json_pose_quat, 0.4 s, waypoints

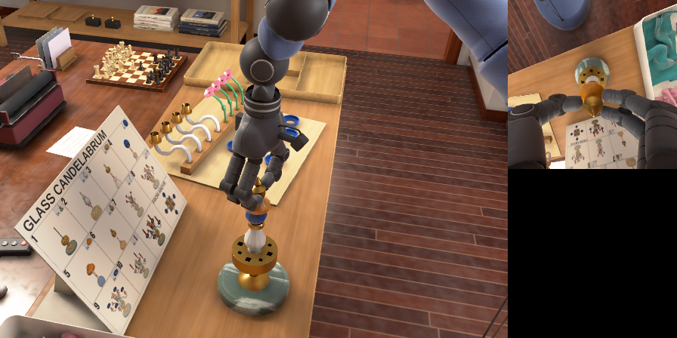R 599 -424 256, 1 0 -100, 89 46 1, 28, tips 0 -26 158, 15 24 160, -15 24 160. Base. Camera 961 223 861, -38 -71 -59, -89 46 3
{"arm": {"position": [0.599, -0.424, 0.256], "rotation": [0.003, 0.519, 0.855, 0.002], "gripper": 0.028, "thumb": [0.000, -0.026, 0.158], "index": [0.015, 0.024, 0.160], "middle": [-0.015, 0.024, 0.160]}, "base": [0.000, 0.000, 0.000]}

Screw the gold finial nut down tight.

{"arm": {"position": [0.601, -0.425, 0.256], "rotation": [0.003, 0.164, 0.986, 0.000], "index": [0.015, 0.025, 0.160], "middle": [-0.015, 0.023, 0.160]}}
